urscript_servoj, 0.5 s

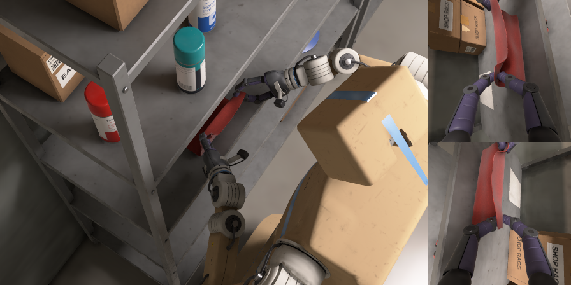R joints -8 35 -9 117 -36 -24 56, 410 -200 1039, 69 54 -49, 56 4 83, 0, tips 0 -2 146, 0 9 147. L joints 21 17 -66 105 9 -45 46, 410 -35 1038, 67 -56 -49, -56 5 -83, 0, tips 0 6 145, 0 -8 149. Torso joints 689. Camera 8 523 2578, 23 -34 -91, -83 -56 0
servoj([-0.1340, 0.6033, -0.1611, 2.0396, -0.6264, -0.4113, 0.9741]) # right
rq_move(255) # right
set_thumb([0.000, -0.002, 0.146]) # right
set_index([0.000, 0.009, 0.147]) # right
servoj([0.3588, 0.2897, -1.1509, 1.8312, 0.1610, -0.7814, 0.8093]) # left
rq_move(255) # left
set_thumb([0.000, 0.006, 0.145]) # left
set_index([0.000, -0.008, 0.149]) # left
set_torso([0.689])

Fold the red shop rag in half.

servoj([0.3309, 0.5613, -0.3271, 1.8121, -1.0803, -0.6469, 1.4833]) # right
set_thumb([0.000, 0.023, 0.129]) # right
set_index([0.000, -0.028, 0.121]) # right
servoj([0.4684, 0.0449, -0.7879, 1.5870, -0.4852, -1.0877, 1.1962]) # left
rq_move(254) # left
set_thumb([0.000, -0.020, 0.130]) # left
set_index([0.000, 0.034, 0.119]) # left
